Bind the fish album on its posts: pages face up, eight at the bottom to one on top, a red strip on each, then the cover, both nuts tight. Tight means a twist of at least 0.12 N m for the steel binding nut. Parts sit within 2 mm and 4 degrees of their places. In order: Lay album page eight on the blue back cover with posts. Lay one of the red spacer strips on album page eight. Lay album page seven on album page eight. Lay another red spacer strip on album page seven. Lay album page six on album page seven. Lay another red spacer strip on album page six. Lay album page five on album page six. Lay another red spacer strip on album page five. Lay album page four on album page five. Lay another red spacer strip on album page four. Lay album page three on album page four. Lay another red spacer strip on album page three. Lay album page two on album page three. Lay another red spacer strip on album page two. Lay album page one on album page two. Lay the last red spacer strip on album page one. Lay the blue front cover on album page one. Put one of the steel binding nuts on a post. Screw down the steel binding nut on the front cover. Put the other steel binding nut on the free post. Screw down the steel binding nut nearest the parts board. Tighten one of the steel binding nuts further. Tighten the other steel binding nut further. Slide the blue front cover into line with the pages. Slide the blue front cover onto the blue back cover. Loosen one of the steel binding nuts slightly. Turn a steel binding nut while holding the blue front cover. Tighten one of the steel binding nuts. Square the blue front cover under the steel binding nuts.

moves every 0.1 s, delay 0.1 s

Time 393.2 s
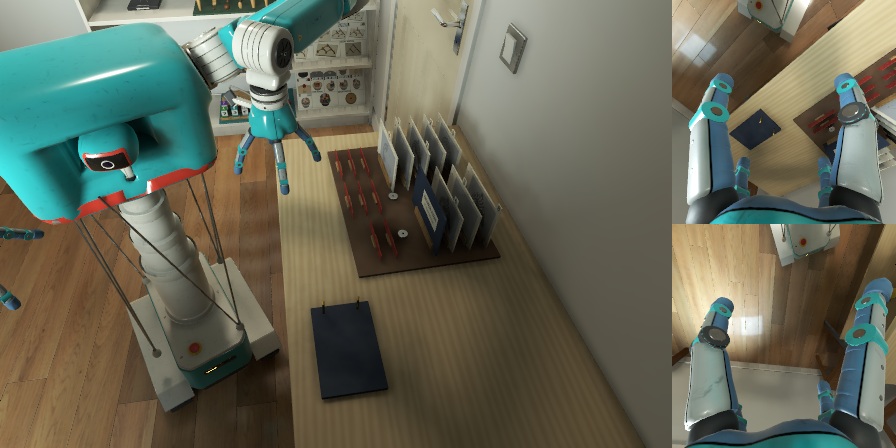C547 R374624335500600500587500450126t500427623i594500611m500572623r406500610e303575335 L475624400501600500474500597126t500573623i573500623m500427623r427500623e503573468

B553458522
R501499499 B558459522
B562461522
B564462523
B563463523
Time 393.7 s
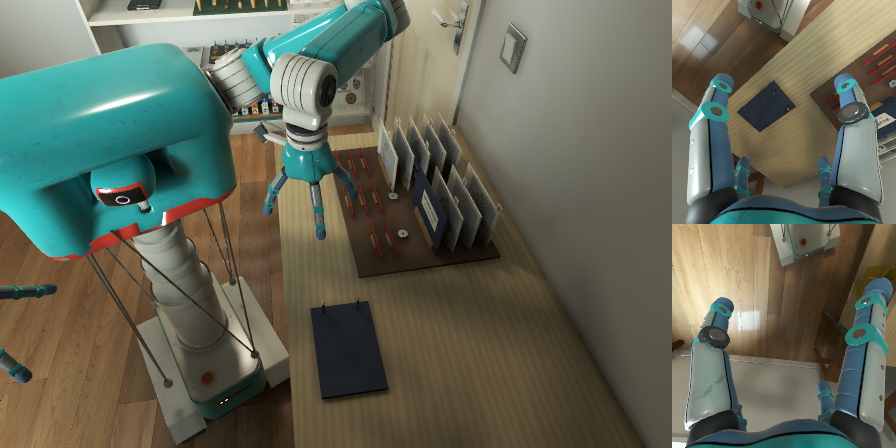C547 R391624309500600500587500450126t500427623i594500611m500572623r406500610e320575309 L492624374500600500475500597126t500573623i573500623m500427623r427500623e520573441

B562464523
B559465523
B554466523
L499498502 B547467523
B538467523
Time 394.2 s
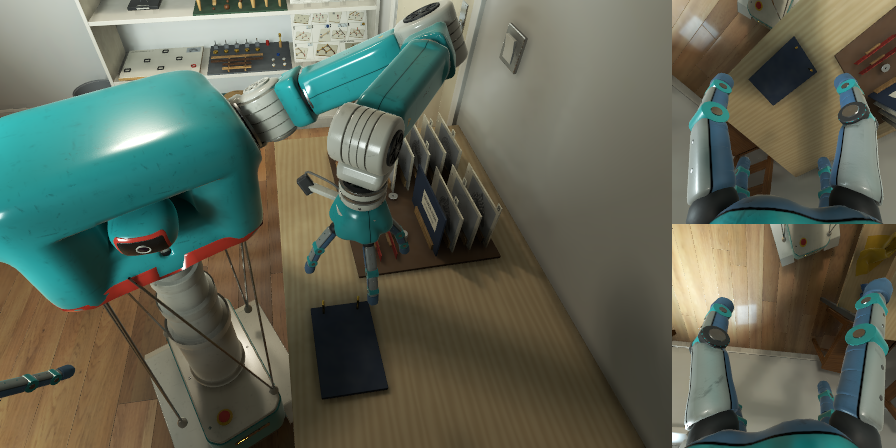C547 R410625280500600500587500450126t500427623i594500611m500572623r406500610e338575281 L511624345500600500475500597126t500573623i573500623m500427623r427500623e538573413

R499498503 B529468523
B519468524
R499498502 B508468524
B501468529
B498469527
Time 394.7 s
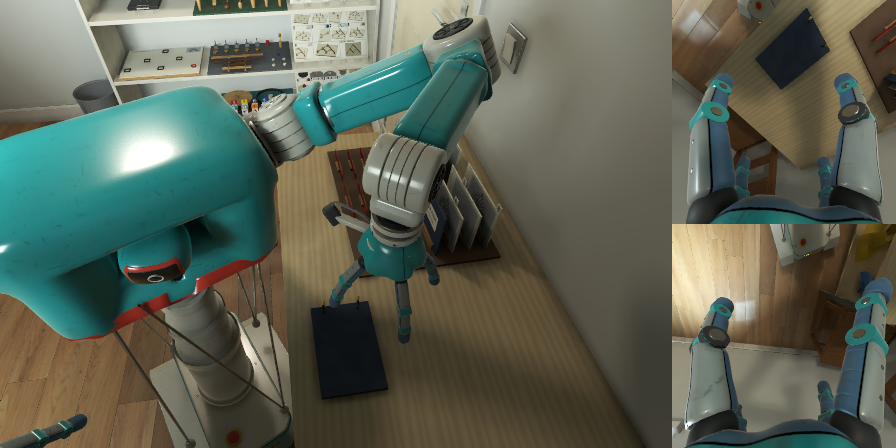C547 R419625268500600500587500452126t500427623i594500611m500572623r406500610e348575268 L519625335500600500473500596126t500573623i573500623m500427623r427500623e545573404

B497471529
B497472537
L501499501500499501500 B497473546
R500498501 B497474554
R501498501 L500499501500500500500 B497477560
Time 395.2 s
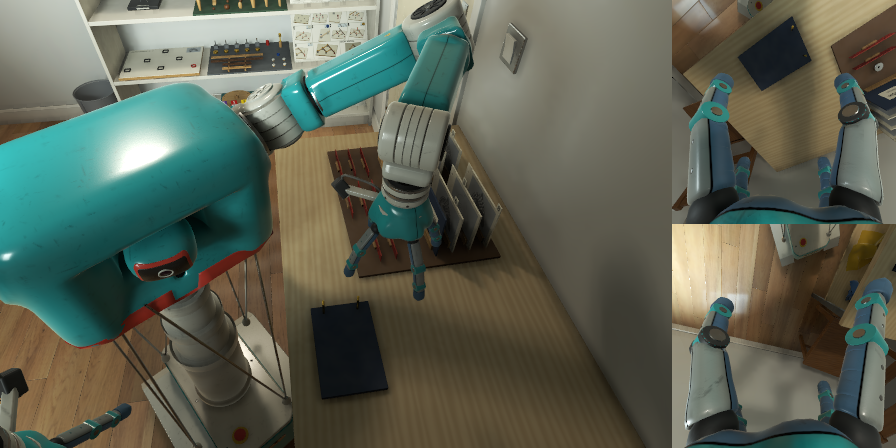C547 R435624270500600500594500465126t500427623i594500611m500572623r406500610e364575259 L523624352500600500458500591126t500573623i573500623m500427623r427500623e539573423

B497479566
B497481570
L500498501 B498484570
B499487567
R500499500 B499489567
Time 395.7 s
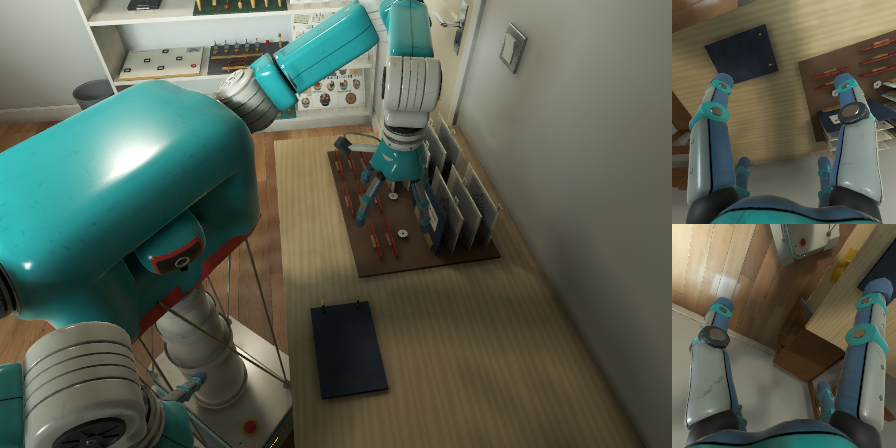C547 R460624279500600500600500490126t500427623i594500611m500572623r406500610e395575250 L525624380500600500437500577126t500573623i573500623m500427623r427500623e522573453

B499491564
B500494552
B501496540
B502497532
R499499500 B502498520
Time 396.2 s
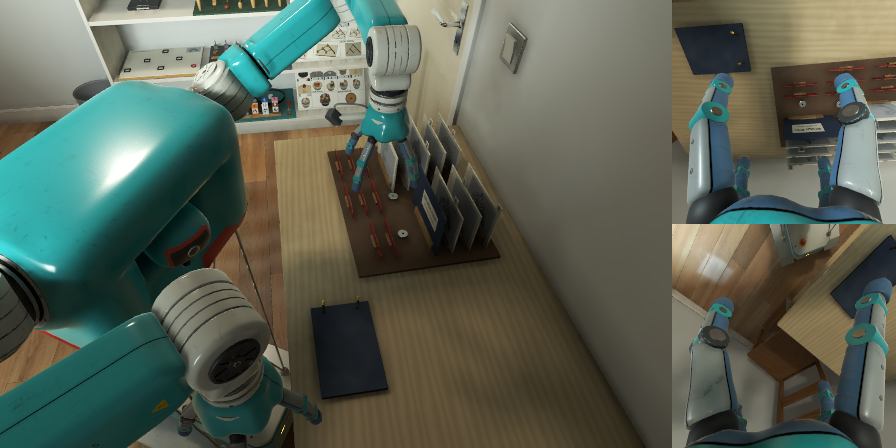C547 R478624290500600500599500511126t500427623i594500611m500572623r406500610e421575248 L521624402500600500422500563126t500573623i573500623m500427623r427500623e503573473

hold
R497498499 L498498499
hold
hold
hold
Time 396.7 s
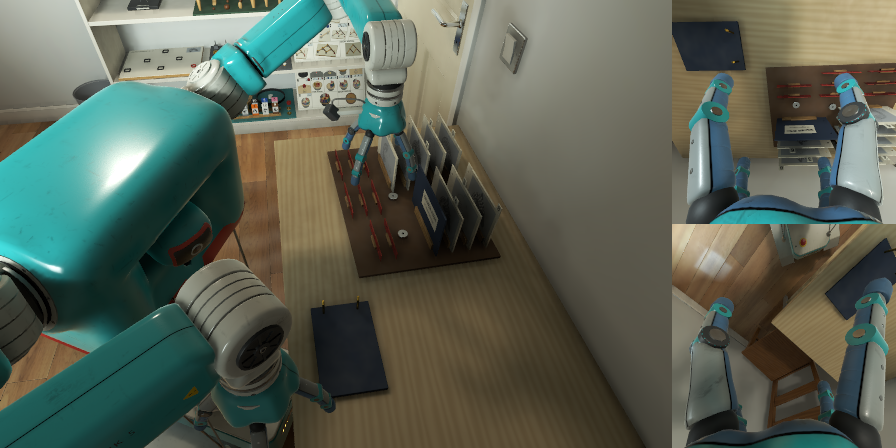C547 R481624292500600500599500514126t500427623i594500611m500572623r406500610e425575248 L520624406500600500420500560126t500573623i573500623m500427623r427500623e500573476

R499498501
hold
hold
hold
R502504507 L502500508500500497500t500493500i493500500m500507500r507500500
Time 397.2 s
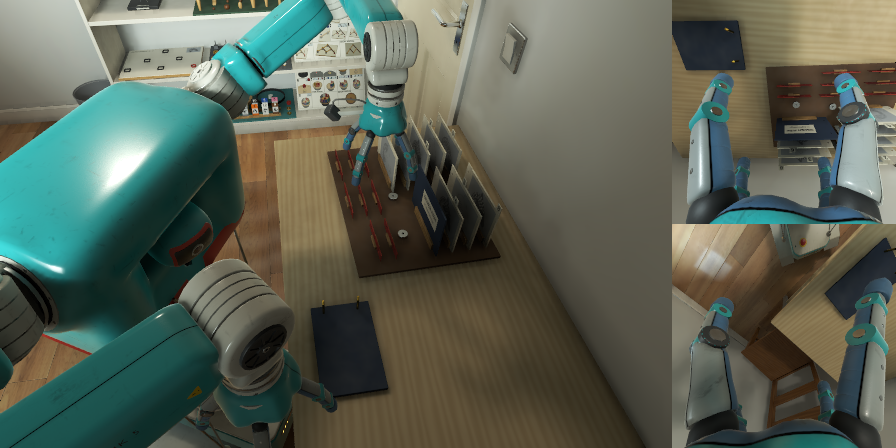C547 R482624292500600500599500514126t500427623i594500611m500572623r406500610e425575248 L520625406500600500420500560126t500573623i573500623m500427623r427500623e501573476

R506510516 L506502519501500492500t500488500i488500500m500512500r512500500
R512518530 L513505535502499486500t500489500i489500500m500511500r511500500
R517526540 L518508547503499481500t500491500i489500500m500511500r511500500
R519530546 L520510554504499479500t500494500i489500500m500511500r511500500
R520532548e543508530 L521510556504499478500t500495500i489500500m500511500r511500500
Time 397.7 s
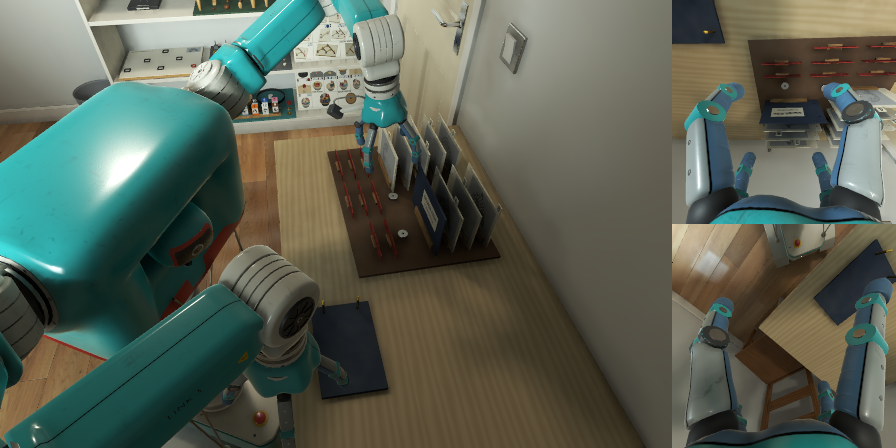C547 R487633304500600500599500514126t500427623i594500611m500572623r406500610e437577253 L527627420520598503421514559106t500560623i560500623m500440623r440500623e494576488

R520532548e541509534 L521509556503499477500t500495500i489500500m500511500r511500500
R520532549500499499500e540514537 L520509553503499478500t500494500i489500500m500511500r511500500
R520536549e538518540 L516507543503499483500t500493500i489500500m500511500r511500500
R520541547 L511504529503499488500t500492500i489500500m500511500r511500500
R517549540 L506501515502499493500t500491500i488500500m500512500r512500500
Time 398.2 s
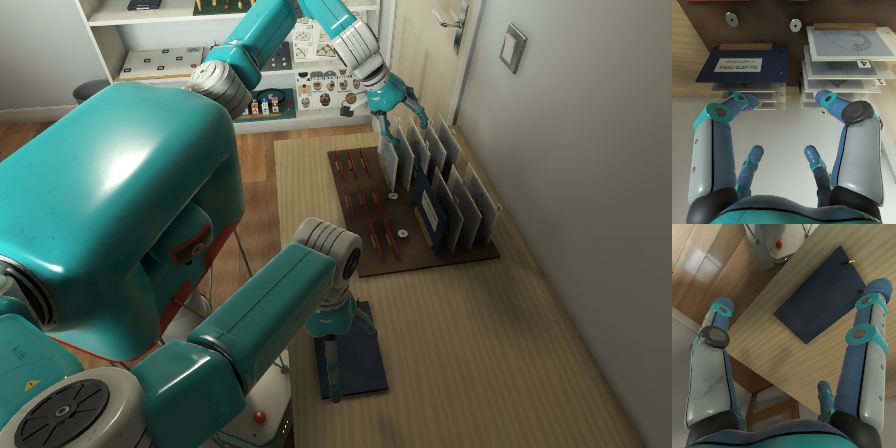C547 R499652331500600500599500515126t500427623i594500611m500572623r406500610e460584273 L539633449556583509431540560081t500551624i543500624m500457624r457500624e475586508

R514553533 Lt500491500i488500500m500512500r512500500
R508544520 L499498500t500489500i487500500m500513500r513500500
R503530509 Lt500488500i487500500m500513500r513500500
R500514503 Lt500487499i489500499m500511499r511500499
Lt500487499i493500499m500507499r507500499
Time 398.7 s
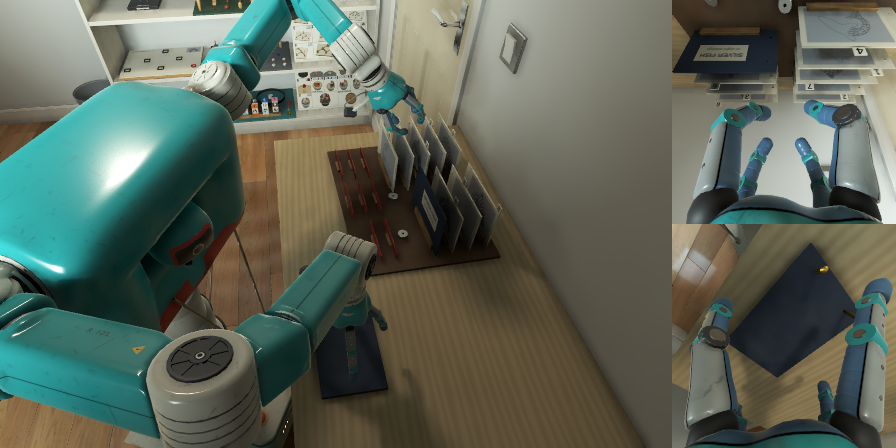C547 R506677346500600500599500515126t500427623i594500611m500572623r406500610e471600288 L540633452561579511433543560048t500535624i526500624m500474624r474500624e472587510

Lt500487500i496500500m500504500r504500500
Lt500495498i490500496m500510496r510500496
Lt500498500i499500500m500501500r501500500
Lt500496499i494500498m500506498r506500498
L504500500499500501500t500499501i503500502m500497502r497500502
